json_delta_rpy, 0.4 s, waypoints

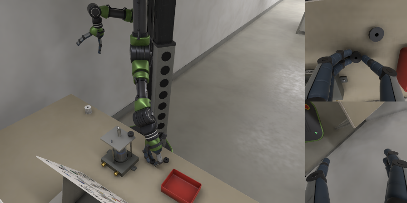R 269 -220 272, 52 0 -85, 85 0 52, 126, tips 0 -75 146, 12 74 147, -12 74 147. L 148 590 17, 0 0 -100, -33 94 0, 21, tips 0 21 145, 12 -18 147, -12 -16 147. Base. Camera 442 1222 882, -33 -73 -59, -92 38 4

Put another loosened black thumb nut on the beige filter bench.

{"right": {"position": {"x": -0.1, "y": 0.3, "z": 0.0}, "rotation": {"roll": 0.0, "pitch": 0.1, "yaw": 0.0}, "index": {"index_x": 0.0, "index_y": -0.1, "index_z": 0.0}, "middle": {"middle_x": 0.0, "middle_y": -0.1, "middle_z": 0.0}}, "left": {"position": {"x": 0.4, "y": -0.1, "z": 62.4}, "rotation": {"roll": 0.0, "pitch": 0.0, "yaw": 0.4}, "grip": 0.30, "thumb": {"thumb_x": 0.0, "thumb_y": 7.1, "thumb_z": 0.1}, "index": {"index_x": 0.0, "index_y": -8.6, "index_z": -0.1}, "middle": {"middle_x": 0.0, "middle_y": -10.6, "middle_z": -0.1}}, "base": {"forward": 0.5, "left": -0.1, "turn_left": 0.0}}
